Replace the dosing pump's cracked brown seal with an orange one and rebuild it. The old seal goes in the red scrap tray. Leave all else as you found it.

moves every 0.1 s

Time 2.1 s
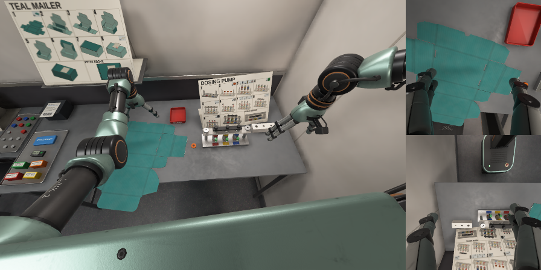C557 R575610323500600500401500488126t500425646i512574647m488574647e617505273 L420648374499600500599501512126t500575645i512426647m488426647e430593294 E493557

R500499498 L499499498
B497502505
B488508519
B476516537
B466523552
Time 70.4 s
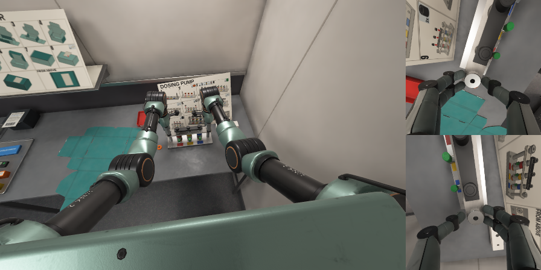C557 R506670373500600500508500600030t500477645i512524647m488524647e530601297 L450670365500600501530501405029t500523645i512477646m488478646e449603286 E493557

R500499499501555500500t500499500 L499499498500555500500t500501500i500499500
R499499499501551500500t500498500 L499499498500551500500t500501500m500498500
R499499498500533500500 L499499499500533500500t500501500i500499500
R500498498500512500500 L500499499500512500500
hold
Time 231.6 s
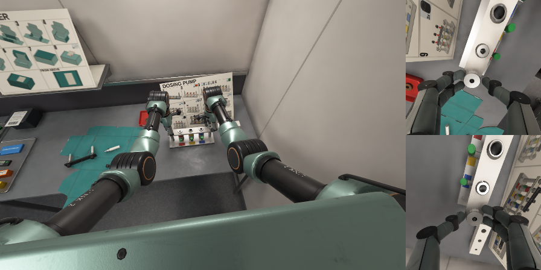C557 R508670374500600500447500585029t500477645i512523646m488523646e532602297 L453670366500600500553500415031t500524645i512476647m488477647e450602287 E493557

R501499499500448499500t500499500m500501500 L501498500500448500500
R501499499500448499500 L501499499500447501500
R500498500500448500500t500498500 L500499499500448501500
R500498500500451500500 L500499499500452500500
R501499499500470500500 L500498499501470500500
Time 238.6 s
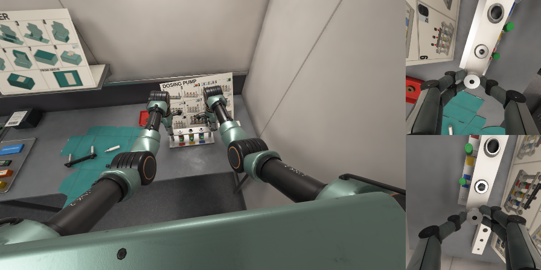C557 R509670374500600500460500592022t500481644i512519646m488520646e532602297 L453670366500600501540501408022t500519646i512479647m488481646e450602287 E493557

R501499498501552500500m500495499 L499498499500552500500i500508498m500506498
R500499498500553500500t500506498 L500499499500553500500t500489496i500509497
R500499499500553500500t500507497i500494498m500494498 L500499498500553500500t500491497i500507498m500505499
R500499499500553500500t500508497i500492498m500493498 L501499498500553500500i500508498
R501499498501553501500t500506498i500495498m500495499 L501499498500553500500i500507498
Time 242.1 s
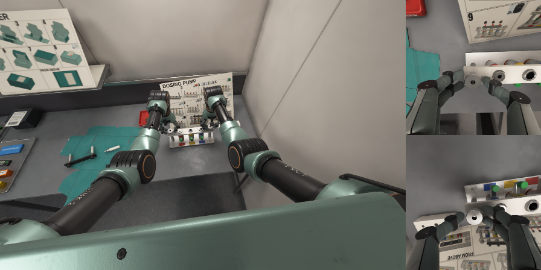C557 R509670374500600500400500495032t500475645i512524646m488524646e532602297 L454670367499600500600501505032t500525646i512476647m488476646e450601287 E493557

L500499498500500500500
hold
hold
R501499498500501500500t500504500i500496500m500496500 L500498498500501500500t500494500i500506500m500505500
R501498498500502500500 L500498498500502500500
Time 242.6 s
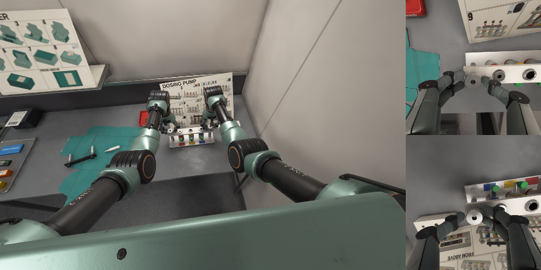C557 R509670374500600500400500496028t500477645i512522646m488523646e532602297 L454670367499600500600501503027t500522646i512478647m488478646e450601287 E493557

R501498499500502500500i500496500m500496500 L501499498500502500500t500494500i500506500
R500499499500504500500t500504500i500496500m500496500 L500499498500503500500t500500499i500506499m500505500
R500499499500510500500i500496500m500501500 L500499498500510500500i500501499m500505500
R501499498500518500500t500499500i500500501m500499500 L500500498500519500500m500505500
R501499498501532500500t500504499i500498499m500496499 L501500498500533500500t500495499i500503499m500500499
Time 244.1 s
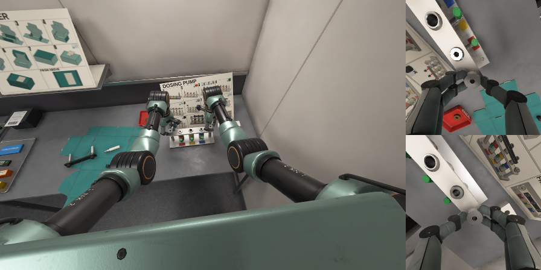C557 R509670374500600500555500583021t500481645i512518646m488520646e532602297 L453670366500600501445501417021t500520645i512480647m488483646e450602286 E493557

R502498497500553500500 L501498497500553500500
R502498497500552500500 L501498497499552500500t500489496
R501498497500550500500 L501498497499550500500
R501498497500531500500 L501498497500531500500
R501498496500511500500 L501498496500511500500
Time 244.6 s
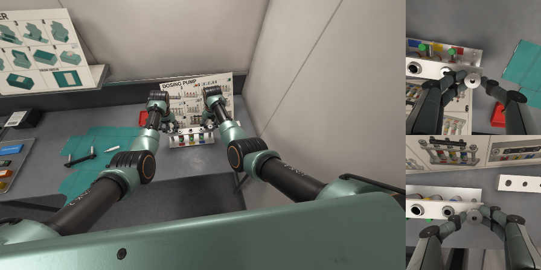C557 R509670374500600500598500522021t500481645i512518646m488520646e532601297 L453670367501600500402501478021t500520645i512480647m488483646e450601286 E493557

hold
L500498496
L500498497500500500500
hold
hold
R501498496500499500500
L500498497500500500500
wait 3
Li500512496m500506498
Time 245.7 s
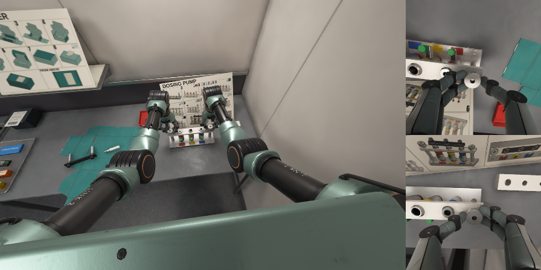C557 R509670374500600501598500521021t500481645i512518646m488520646e532601297 L453670367501600500402501479021t500520645i512480647m488483646e449601287 E493557

R501499496500499500500t500504499i500497499m500497499 L500498496500498500500t500495498i500506498m500503499
R500499497500496500500t500499500i500501500m500501500 L500498495500495500500t500501500i500499500m500499500
R501499497500487500500t500498500i500502500m500502500 L500498495500487500500t500502500i500498500m500498500
R501499496500476500500t500497500i500503500m500503500 L500498496500477500500t500503500i500497500m500498500
R501499497500464500500t500497500i500503500m500503500 L501498497500464501500t500504500i500496500m500497500
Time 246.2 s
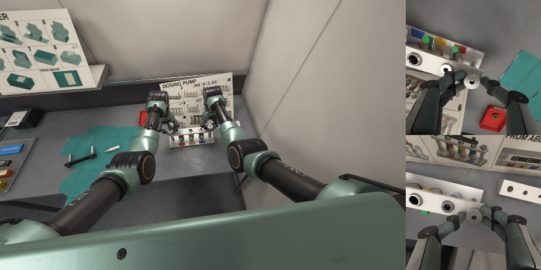C557 R509670374500600501589500546027t500477645i512521646m488522646e532602297 L452670366501600500411501454027t500522645i512478647m488479647e449602287 E493557

R500499498500454499500 L501499498500454501500t500503500
R500498498500448499500t500499500 L501499498500449500500m500499499
R501499498500448500500i500502500 L500499498500449500500
R501499498499448500500t500499500 L500499498500448500500m500499500
R502498498500448500500 L500499498501447500500
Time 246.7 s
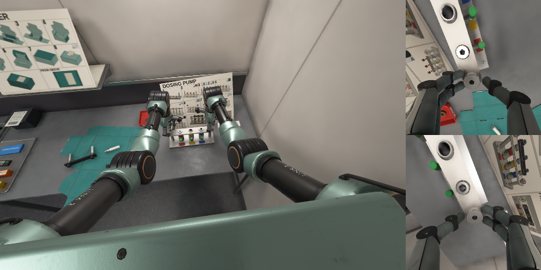C557 R509670374500600500513500599031t500476645i512524647m488524647e532602297 L453670366500600500486500401032t500525645i512475647m488477646e450601287 E493557

R501497498500448500500 L501499498501448500500
R501499498500447500500 L501499498500448500500i500501499m500499500
R501498499500448500500 L501498499500448500500
R501498499500448499500 L501498500500448500500
R500498499500448499500 L501499500500448500500
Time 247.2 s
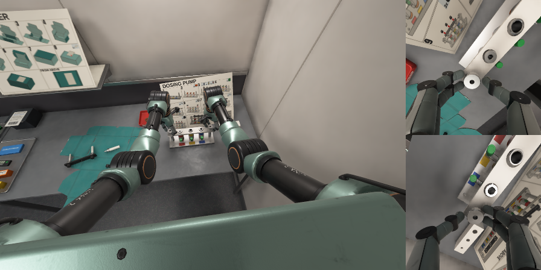C557 R509670374500600500431500573031t500475645i512524647m488524647e532602297 L454670366500600500568500427031t500525645i512476646m488476646e450601287 E493557

R500498499500448500500 L501499499500448500500
R500499499500448500500 L500499498500447501500
R501499499500451500500 L500498498500451501500
R501499499500469500500 L501498499501470500500
L501499499501489500500
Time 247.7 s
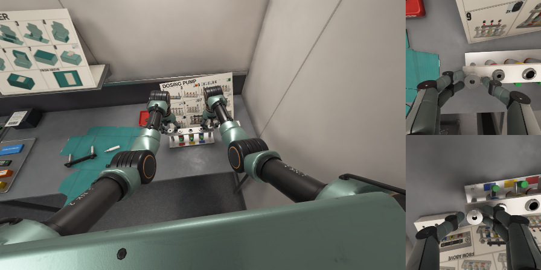C557 R509670374500600500400500496031t500475645i512524647m488524647e532602297 L454670367499600500600501504032t500525645i512476646m488476646e450601287 E493557

L500499498500498500500
R500498498
R500498498500500500500
Rt500503500i500496500m500496500 Lt500496500i500504500m500504500
R500498499500501500500t500504500i500495500m500495500 L500499499500501500500t500495500
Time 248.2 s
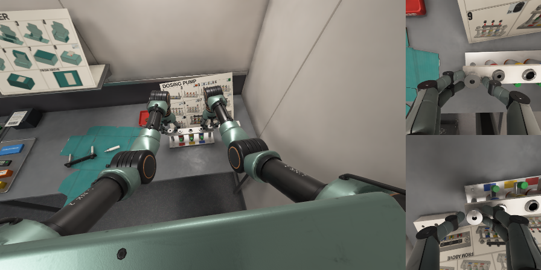C557 R509670374500600500400500496028t500477645i512522647m488522647e532602297 L454670367499600500600501504028t500523645i512478646m488478646e450601287 E493557

R499498500500502500500t500504500i500495500m500495500 L500498499500502500500t500495500i500504500m500504500
R500499499500502500500t500504500i500495500m500495500 L500498498500502500500t500495500i500504500m500504500
R500499498500503500500t500499500i500495500m500495500 L500499498500504500500t500500499i500501500m500504500
R500499498500510500500t500502499i500499499m500498499 L500499498500510500500t500497499i500501500m500501500
R501500498500519500500t500507498i500496498m500495498 L500498498500518500500t500493497i500505498m500504498
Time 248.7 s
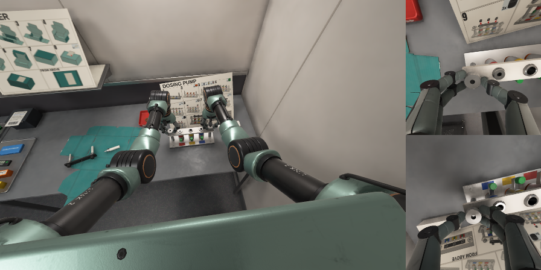C557 R509670374500600500400500504024t500478645i512518647m488519647e532601298 L454670367499600500600501495024t500521645i512479647m488481647e450601288 E493557

R502500497500533500500t500512496i500494497m500493497 L500498498500532500500t500488496i500508497m500507497
R501499497501545500500t500512496i500492498m500491497 L500499497500546500500t500488496i500509497m500507497
R500499497501551500500t500511496m500490497 L499498497500552500500m500507498
R500499497500552500500 L499498497500552500500
R500498497500553501500 L499498498500552499500
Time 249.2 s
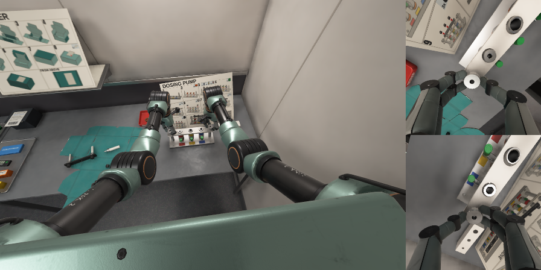C557 R509670374500600500443500582021t500480645i512518646m488519647e532602297 L453670366499600500557501418021t500519645i512480646m488481646e450602287 E493557

R500498497500554501500i500491497 L500498498500554499500
R500499497500552500500 L500499498500552500500
R500499497500552500500 L500499498500552500500
R500498497500553500500 L500499498500553500500
R500498497500552500500 L500498498500552500500
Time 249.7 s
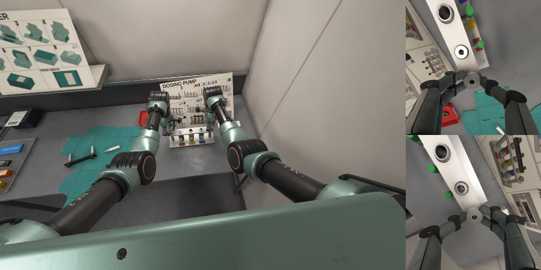C557 R509670374500600500528500596021t500481645i512519647m488519647e532602296 L453670366500600500472500404021t500519645i512480646m488481646e450602287 E493557

R500499497500553500500 L500498498500553500500
R500499498500552500500 L500498498500552499500
R501499498500553501500 L501498498500553499500
R501499498501550501500 L501498498500550500500
R501499498500531500500 L501498497500531500500
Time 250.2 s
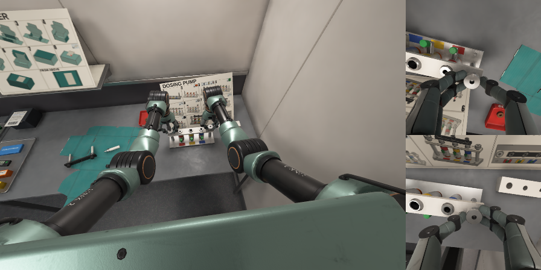C557 R509670374500600501597500526021t500480645i512518646m488519647e532602297 L453670366501600500403501474021t500519645i512480646m488481646e450601287 E493557

R501499498500511500500 L501498497500512500500
hold
hold
R501498497500499500500t500508498i500494498m500493498 L501498497500498500500t500492497i500507498m500506498
R500498497500497500500t500503499i500498499m500498499 L501498497500496500500t500497499i500502499m500502499
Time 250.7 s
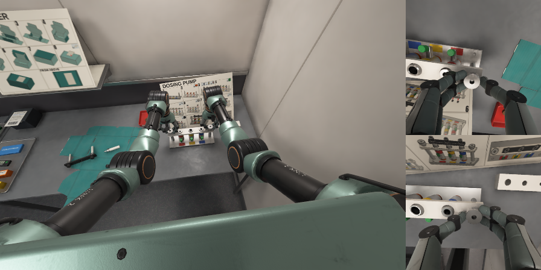C557 R509670374500600501597500523021t500480645i512518646m488518647e532602297 L453670366501600500403501477021t500519645i512480646m488481646e449601287 E493557

R500499497500488500500t500499500i500501500m500501500 L501498497500488500500t500501500i500499500m500499500
R500499497500477500500t500498500i500502500m500502500 L501498497500477500500t500502500i500498500m500498500
R501498497500464500500t500497500i500503500m500504500 L502498497500463500500t500503500i500497500m500497500
R500498497500453500500t500497500 L501498497500453501500i500497500m500497500
R500498498500449500500t500499500 L500499498500450501500t500502500i500499500
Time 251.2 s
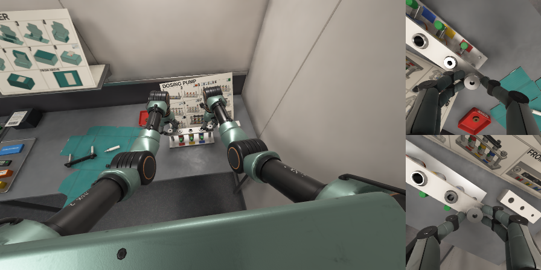C557 R509670374500600500573500568028t500477645i512523647m488522647e531602297 L453670366500600500427500432028t500522645i512477646m488477646e450602287 E493557

R500498498500448500500 L500499498500448500500t500502500i500499500m500499500
R501499499500449500500 L500499499500448500500t500502500
R501499499500449500500i500499499 L500499498500449500500
R501498499500448500500 L500499499501448500500t500501500
R501498498500449500500 L501499499501449500500
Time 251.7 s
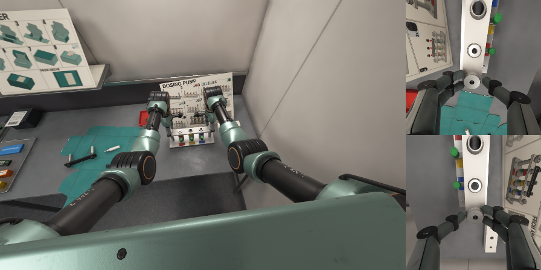C557 R509670374500600500474500597029t500477645i512522646m488523647e532602297 L453670366500600501526501403031t500525645i512476646m488476646e450602287 E493557

R501499499500448500500 L501498498500448500500m500499500
R501500499500448499500 L501498498500448500500
R501499499500448500500 L500498499500448500500
R500498499500449500500t500499500i500501501m500501500 L500499499500449500500
R501498499500448500500 L500499499500448501500
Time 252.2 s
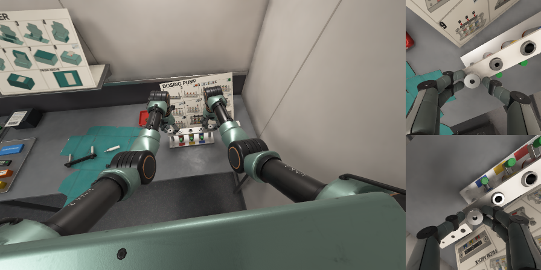C557 R509670374500600500405500532030t500476645i512523646m488524647e532602297 L454670366499600500595500468032t500525645i512476646m488476646e450601287 E493557

R501499499500450500500 L501499499500451501500
R501499499500470500500t500499500i500501500 L501498499500471500500
L500498499500489500500
hold
hold
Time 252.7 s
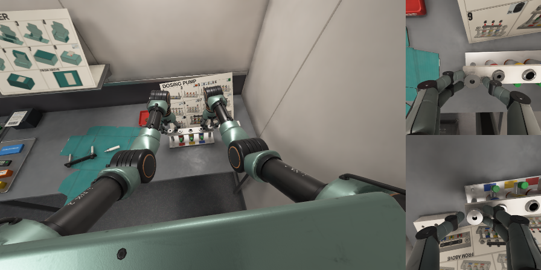C557 R509670374500600500400500495032t500475645i512524647m488524647e532602297 L454670367499600499600501505032t500525645i512476646m488476646e450601288 E493557

Rt500504500i500496500m500496500 L500499498501501500500t500496500i500504500m500504500
R500498498501502500500i500495500m500495500 L500499498501502500500t500495500m500505500
R500498498501503500500t500504500i500495500m500495500 L500499498500503500500i500504500
R500499498500504500500t500504500i500495500m500499500 L500499498500504500500t500495500i500504500m500505500
R501499499500509500500t500499500i500495500 L500499498500509500500t500501500i500499500m500505500
